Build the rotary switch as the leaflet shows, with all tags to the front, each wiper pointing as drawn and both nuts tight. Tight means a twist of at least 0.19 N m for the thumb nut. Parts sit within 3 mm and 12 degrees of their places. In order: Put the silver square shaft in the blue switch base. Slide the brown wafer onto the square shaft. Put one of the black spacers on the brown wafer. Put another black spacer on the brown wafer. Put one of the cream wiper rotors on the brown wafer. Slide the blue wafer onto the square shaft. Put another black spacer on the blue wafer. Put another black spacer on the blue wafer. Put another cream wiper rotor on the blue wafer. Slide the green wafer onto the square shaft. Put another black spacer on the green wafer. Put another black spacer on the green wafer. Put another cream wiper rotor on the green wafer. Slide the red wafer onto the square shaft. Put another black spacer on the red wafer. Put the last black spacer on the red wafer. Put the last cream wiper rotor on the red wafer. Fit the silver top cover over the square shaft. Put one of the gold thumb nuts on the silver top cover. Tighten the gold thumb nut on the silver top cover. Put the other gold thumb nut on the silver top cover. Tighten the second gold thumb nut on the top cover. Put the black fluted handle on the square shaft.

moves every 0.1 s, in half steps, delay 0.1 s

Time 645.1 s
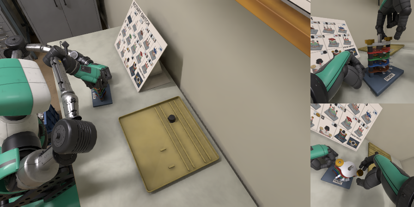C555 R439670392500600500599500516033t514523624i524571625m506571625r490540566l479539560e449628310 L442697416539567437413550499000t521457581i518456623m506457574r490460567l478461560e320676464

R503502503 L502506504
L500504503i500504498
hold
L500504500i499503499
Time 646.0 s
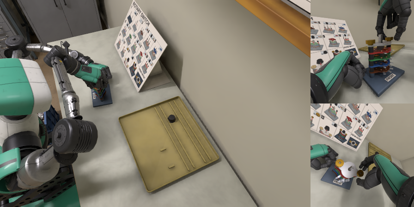C555 R440670392500600500599500516033t514523624i524571625m506571625r490540566l479539560e449628310 L442697417539567437413549499000t521456580i518456623m506457574r490460567l478461560e320676464

Rt501505500i500497500m500496500 L500502500i496497500
R503502503i500496500m500495500
R504502504t500505500m500495500 Li496497501
Rt500504500i500496500m500495500 Li495495501
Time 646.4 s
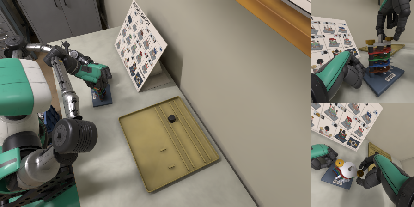C555 R440670393500600500599500516027t515527624i524569625m506568625r490540566l479539560e449628310 L442697417539567437413549499000t521456580i518454623m506457574r490460567l478461560e320676464

Rt500499500i500496500m500495500
Ri500496500m500495500 Li499501499
Ri500496501m500497500 L500502500
Ri500496501m500500499 Li499498501
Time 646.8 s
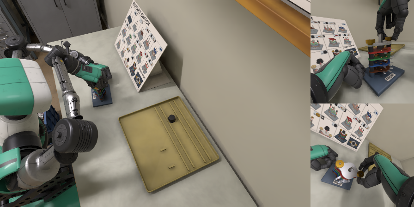C555 R440670393500600500599500516022t515526625i524564625m507562626r490540566l479539560e449628310 L442697417538567437413549499000t521456580i517453624m506457574r490460567l478461560e320676464

Ri500495500 L500502500i499498501
Rt500501500i500493500
Rt500502500i500497499
Rt501507499i499496499m500497500r500501499l500500499
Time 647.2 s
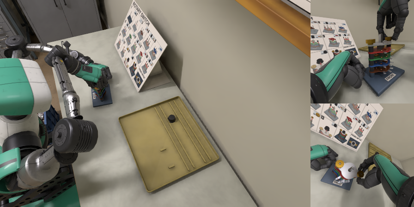C555 R440670393500600500599500516021t515526625i524560626m507563625r490540566l479539560e449628310 L442697417539567437413549499000t521456580i517452625m506457574r490460567l478461560e320676464

Ri499496498m500497499r500500497l500500497
hold
Ri499495498m500497499r500500497
Rt501507498m499496499r500500497l500500498 L500502500
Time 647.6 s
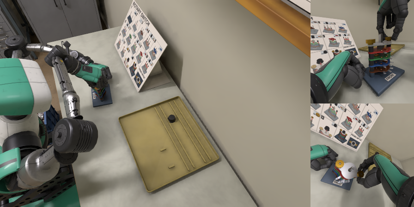C555 R440671393500600500599500516018t515528624i524559626m506562625r490540561l479539556e449628310 L442697417539567437413549499000t521456580i517452625m506457574r490460567l478461560e320676464

Rt501508498l501501498
Rr500501497l501501498
Rl500501498 Li499500500
R499500499e497494494
hold
Rr500501499l500501498
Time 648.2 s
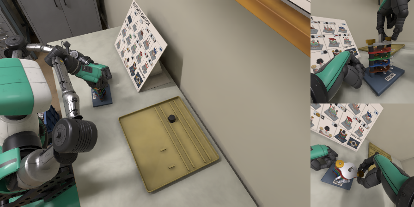C555 R440671393500600500599500516018t515528624i524560626m506562625r490541559l479540554e448628310 L442697417538567437413549499000t521456580i517452625m506457574r490460567l478461560e320676463

Rt501508498i499494498m500496498r500501498
Rt501509498i498493498m500495498
Rt501510498r500501498
R501498499500498500500l500500499
R503498497500496500500 Li500501500
R503500497500496500500
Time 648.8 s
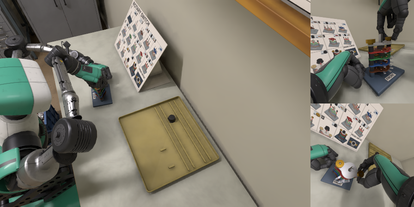C555 R440671393500600500599500517018t515528624i524560626m506562625r490542557l478541552e448627310 L442697417539567437413549499000t521456580i517452625m506457574r490460567l478461560e320676463

R506500497500494500500
R507500498500494500500
R510500498500494500500
R500500500500500500500t499512497i499494498
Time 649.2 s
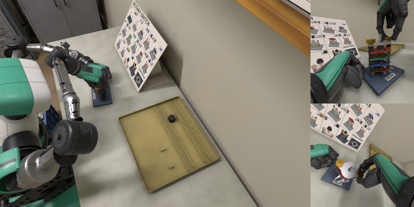C555 R441671393500600500598500521018t515527625i524559626m506560625r490542556l478541551e449628309 L442697417539567437413549499000t521456580i517451625m506457574r490460567l478461560e320676464

R499500499500500500500
Li500502499
hold
Li500503499
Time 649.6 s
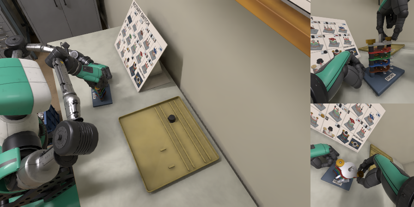C555 R441671393500600500597500522018t515527625i524559626m506561625r490542556l478541551e449628309 L442697417539567437413549499000t521456580i517452625m506457574r490460567l478461560e320676463

Li500503499
hold
R501500499500498500500 L500508500i500502499
L500512500i500503499
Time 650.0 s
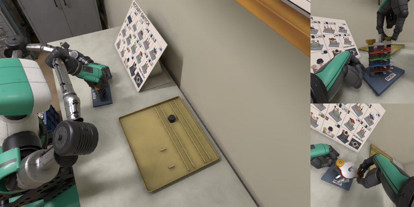C555 R441671393500600500597500522018t515527625i524559626m506561625r490542556l478541551e449628308 L442697417539567437413549499000t521456580i517452625m506457574r490460567l478461560e320676463

L500514500i500504499
R501500499 L501514499i500504499
L503516500
Rt498511497
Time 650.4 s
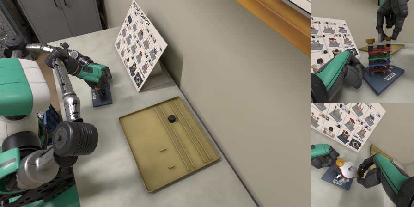C555 R440671393500600500597500523017t515528625i524560626m506561625r490542556l478541551e450628308 L442697417539567437413550499000t521456580i517451625m506457574r490460567l478461560e320676463

hold
L503518500
hold
hold
L503516500i501505498
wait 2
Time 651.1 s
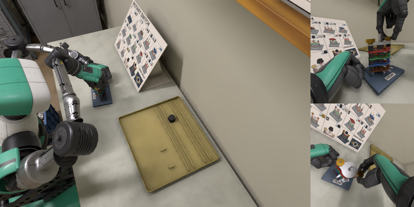C555 R440671393500600500597500523017t515528624i524560626m506561625r490542556l478541551e450628308 L442697417539567437414550499000t521456580i517451625m506457574r490460567l478461560e320676463

Li500504498
hold
Li500503499
Li499502499
hold
Li500504498
Li500503499
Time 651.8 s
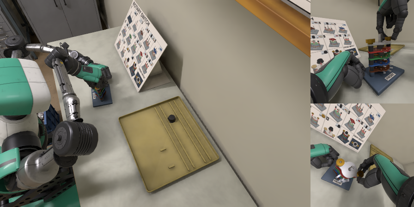C555 R440670393500600500597500523017t515528624i524560626m506561625r490542556l478541551e450628308 L442697417539567437414550499000t521456580i517450625m506457574r490460567l478461560e320676463

Li501509496
Rt497510497 Li502510496
Li502511495
Li502512495
Li501508497
Li502514494
Rt498512497m500495498 Li502510496
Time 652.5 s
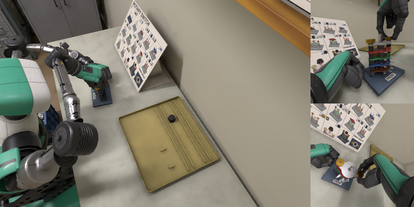C555 R440670393500600500597500523017t514528624i524560626m506561625r490542556l478541551e450628308 L442697417539567437414550499000t521456580i517451624m506457574r490460567l478461560e320676464

Rt498515495i499491497m500493497 Li501511495
R500498500t499516495 L500514494i499513494
Rt499516495 L500518497i500512494
R501500501m500492497 Li501513494
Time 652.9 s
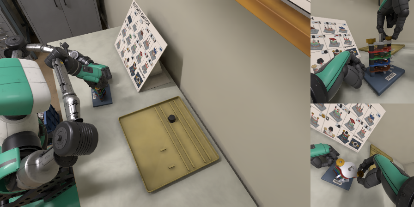C555 R440670393500600500597500523017t514529624i525559626m506561625r490542556l478541551e449628308 L442697417539567437414550499000t521456580i519453624m506457574r490460567l478461560e320676464

R501500501500506500500 Li502512495
R501500501500512500500 L501520501i502511495
R501500501500516500500 L500518503i503512494
R501500501500516500500
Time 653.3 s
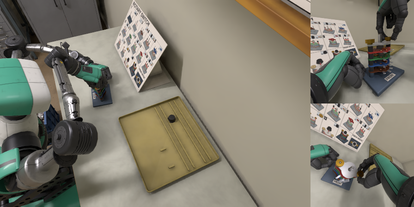C555 R440671393500600500598500519016t514529624i525559626m506561625r490542556l478541551e449628309 L442697417539566437414550499000t521456580i517453624m506457574r490460567l478461560e320676463

R501500501500516500500t500513497i498492498m500493497r500501499
R500500503500516500500t500511497i498493498m500494497 Li502511495
R500500503500516500500t501513497i498492498m499493497
R501500501499514501500t502515496m499492497
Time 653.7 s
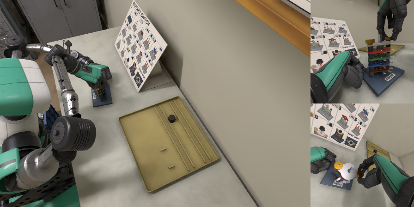C555 R440670393500600501600500506017t512529624i525559626m507562625r490543556l478541551e447627313 L442697417539567437414550499000t521456580i517453624m506457574r490460567l478461560e320676464

R501500501499508501500t503511497i498494498m499493497
Rt504512497i497493497
Rt504511498i498493498
Rt505513497m500493497
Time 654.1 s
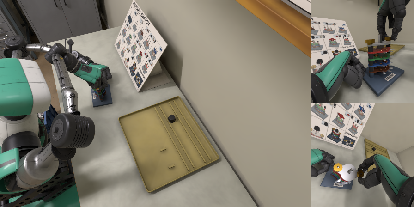C555 R440670393500600500600500501016t511529624i525559626m506561625r490543556l478541551e447627314 L442697417539567437414550499000t521456580i517453624m506457574r490460567l478461560e320676464

Rt505515496i498491497m500492497
Rt505516496
Rt505516495
hold
hold
hold
Rt506516496
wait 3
R501500501500508500500t507516495m500491496
R501500501500514500500
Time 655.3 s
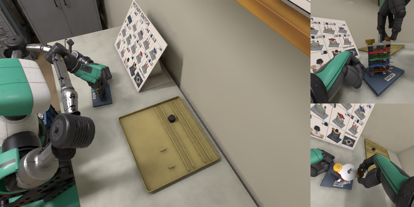C555 R440670393500600500600500501016t512529624i525559626m506561625r490543556l478541551e447627313 L442697417539567437414550499000t521456580i517453624m506457574r490460567l478461560e320676463

R501500501500516500500
R501502501500516500500
R501500501499516501500
R501500501499516501500t508517495i497490496m499491496e486492512
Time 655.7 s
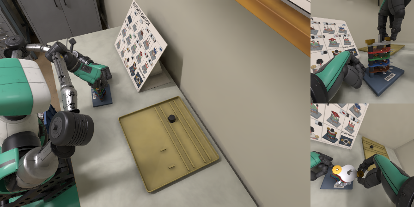C555 R440670393500600501600500491016t512529624i525559626m507561625r490543556l478541551e446626315 L442697417539567437414550499000t521456580i517453624m506457574r490460567l478461560e320676464

R501500501499516499500e488492510
R500500503500516500500
R501500501500510500500
hold
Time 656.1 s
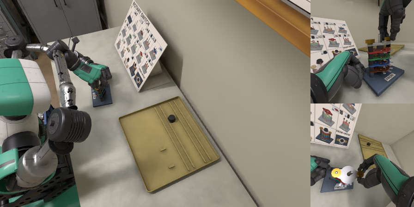C555 R440670393500600500598500480016t513529624i524559626m507561625r490543556l478541551e444625318 L442697417539567437414550499000t521456580i517453624m506457574r490460567l478461560e320676463

hold
hold
Rt508517495
hold
hold
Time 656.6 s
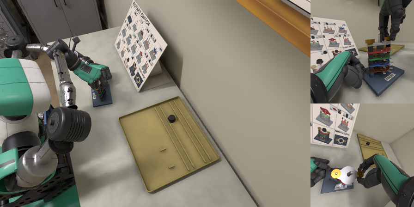C555 R440670393500600500598500479016t513529624i524559626m507561625r490543556l478541551e444625318 L442697417539567437414550499000t521456580i517453624m506457574r490460567l478461560e320676464

hold
hold
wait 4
R501500501499508501500
R501500501499516501500
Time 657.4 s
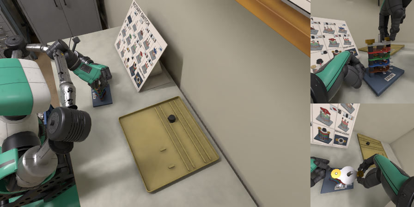C555 R440670393500600500598500479017t514529624i524559626m507561625r490543556l478541551e444625318 L442697417539567437414550499000t521456580i517453624m506457574r490460567l478461560e320676463

R501500501500518500500
R501500501500518500500
R501500501500518500500
R500500503500518500500
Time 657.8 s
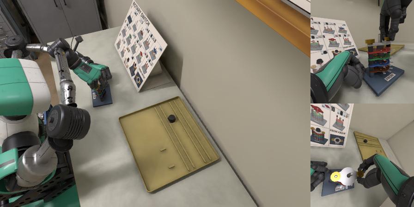C555 R440670392500600500595500468017t514528624i524559626m507560624r490543556l478541551e443625320 L442697417539567437414550499000t521456580i517453624m506457574r490460567l478461560e320676464

R500500503500518500500t509517495i498490497
R500502503499516501500
R501502501499510501500
Rt503516495
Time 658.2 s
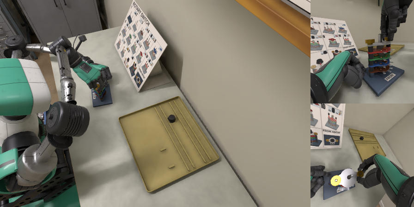C555 R440670393500600501590500457016t518529624i525559626m507561625r490543556l478541551e441625323 L442697417539567437414550499000t521456580i517453624m506457574r490460567l478461560e320676463

hold
hold
Rt500516495
hold
hold
hold
Rt499516495
hold
hold
hold
Rt498515495i497492497
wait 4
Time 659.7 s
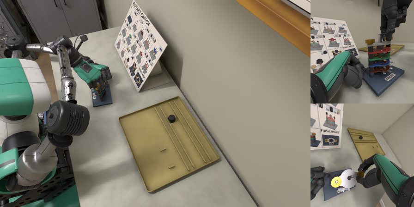C555 R440671393500600501589500455016t517529624i524558626m506561625r490543556l478541551e441626323 L442697417539567437414550499000t521456580i517453624m506457574r490460567l478461560e320676464

Rt497516495
hold
R501500501500500500500
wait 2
Rt497516496i499493498
R501500501
hold
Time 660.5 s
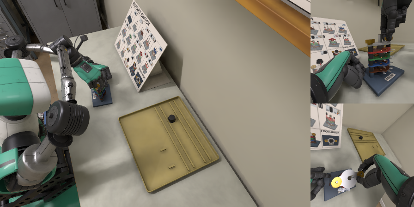C555 R441670393500600501589500455016t516529624i524558626m506561625r490543556l478541551e441626323 L442697417539567437414550499000t521456580i517453624m506457574r490460567l478461560e320676463

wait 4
Rt496516495
hold
Rt496515495i499494498
Rt498507498i499497499m500496498
Rt501500500i500501500m500499500
Rt500499500m500501500
Rt500498500i500502500m500502500
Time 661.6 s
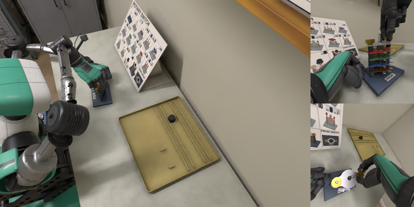C555 R441670393500600501589500455018t517527625i525559626m506562625r490543556l478541551e441626323 L442697417539567437414550499000t521456580i517453624m506457574r490460567l478461560e320676464

Rt499498500i500502500m500502500
Rt499497500i500503500m500503500
Rt499495500i500512499m500507500r500499502l501498502
Rt499497499i499510499m500506500r500498506l501498505
Rt499499500i499507500r500498504l501498506
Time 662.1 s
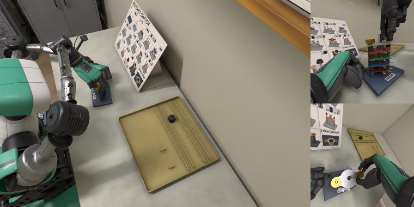C555 R441670393500600501589500455029t516523625i525567626m506567625r490543557l479540552e441626323 L442697417539567437414550499000t521456580i517453624m506457574r490460567l478461560e320676463

Ri499501500r500499507l500499503
Rt500501500r500499505l500500502
Rr500499505l500500502
R500502503500498500500
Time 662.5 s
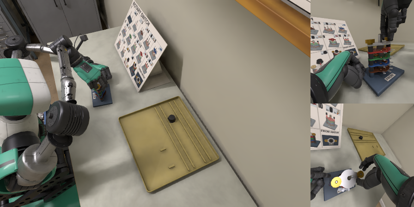C555 R441670393500600501589500455032t515523624i523570625m506570625r490541564l479539557e441626323 L442697417539567437414550499000t521456580i517453624m506457574r490460567l478461560e320676463

R499502501500492500500l500500502
R499500501497486500500
R500500503497480500500l500500501
R500500503500474500500
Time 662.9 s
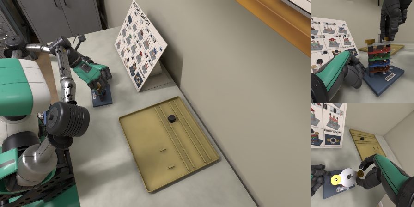C555 R440670393500600500592500462031t515524624i523570625m506570625r490540566l479539559e442625322 L442697417539567437414550499000t521456580i517453624m506457574r490460567l478461560e320676464

R501500501500470500500
R503500503500468500500
R503502503500466500500
R501502501500466500500e513502471
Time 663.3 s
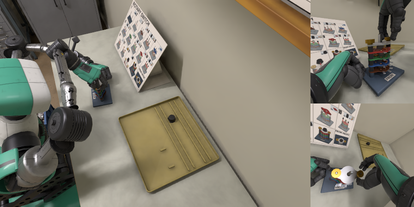C555 R440670393500600500598500483031t515524624i523570625m506570625r490540566l479539559e444626318 L442697417539567437414550499000t521456580i517453624m506457574r490460567l478461560e320676464

R501502501500466500500e513502471
R500502503500466500500e514504474
R502502504500466500500
R503502503499468501500
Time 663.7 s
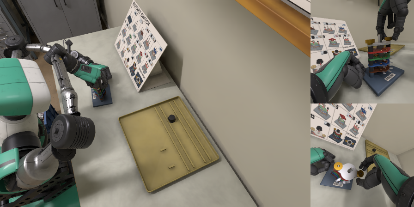C555 R440670393501600500600499507031t515524624i523570625m506570625r490540566l479539559e447627313 L442697417539567437414550499000t521456580i517453624m506457574r490460567l478461560e320676463

R503500503499468501500
R501500501500470500500
R501500501501472501500
R501502501501478501500
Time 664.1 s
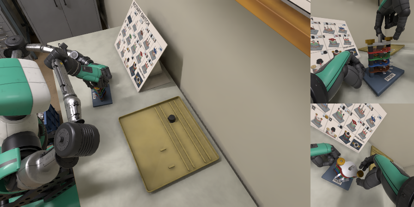C555 R440670393501600500596499530031t515524624i523570625m506570625r490540566l479539559e450629308 L442697417539567437414550499000t521456580i517453624m506457574r490460567l478461560e320676463

R501500501500486500500
R502500504500492500500
hold
hold
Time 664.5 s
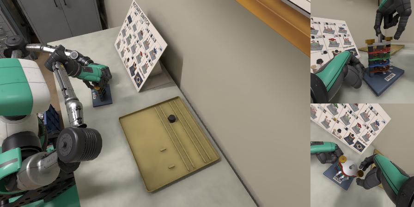C555 R440670393500600500592500539031t515524624i523570625m506570625r490540566l479539559e452631305 L442697417539567437414550499000t521456580i517453624m506457574r490460567l478461560e320676463

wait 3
R503504503
hold
R502502504
hold
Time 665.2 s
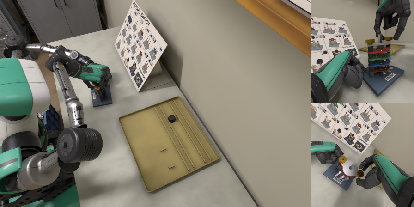C555 R440670393500600500592500539031t515524624i523570625m506570625r490540566l479539559e452631305 L442697417539567437414550499000t521456580i517453624m506457574r490460567l478461560e320676463

hold
Rt500503500i500497500m500497500
Rt500504500i500495500m500496500
R501502501t500504500m500496500
Rt500504500i500495500m500496500
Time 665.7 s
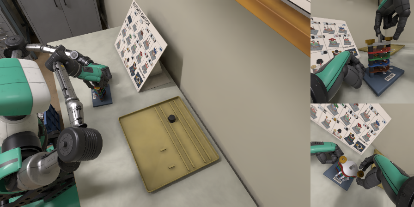C555 R440670393500600500592500539026t515526624i523567625m506567625r490540566l479539559e452631306 L442697417539567437414550499000t521456580i517453624m506457574r490460567l478461560e320676463

Rt500504500i500495500m500496500
Rt500499500i500495500m500496500
Ri500495500m500500501
Rt500505499i500498499m500498499
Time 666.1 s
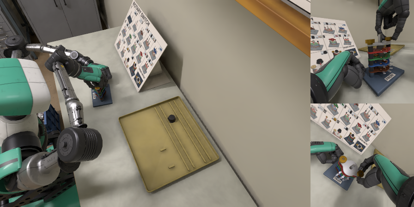C555 R440670393500600500592500539021t515527625i524562626m506563625r490540566l479539559e452631306 L442697417539567437414550499000t521456580i517453624m506457574r490460567l478461560e320676463

Rt500512497i499496498m500495498r500501498l500501498
Rt501514497i499495498r500500497l501500497
Rt501511497
Rt501512497i499494498m499495498r500500497l501501498
Rr500500497l500500498
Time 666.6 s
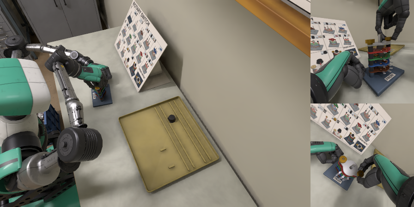C555 R440670393500600500592500539018t515529624i524561625m507563625r490540563l479539556e452631306 L442697417539567437414550499000t521456580i517453624m506457574r490460567l478461560e320676463

Rl500500498
Rt501513497i499494498r500500497l500500498
Rm500495498l500501498
Rt501513496r500500497l500501498
Rt501514496i499493498m500494498r500501497l500501498
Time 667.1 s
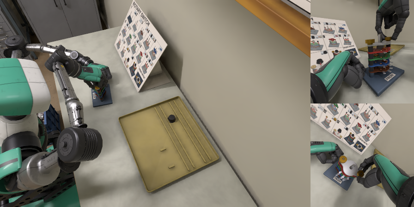C555 R440670393500600500592500539018t515529624i524561625m506563625r491540559l479540553e452631306 L442697417539567437414550499000t521456580i517453624m506457574r490460567l478461560e320676463

hold
R503502503500502500500l500501499
R503500503500508500500t501515496r499501499l500501499
R503500503500516500500
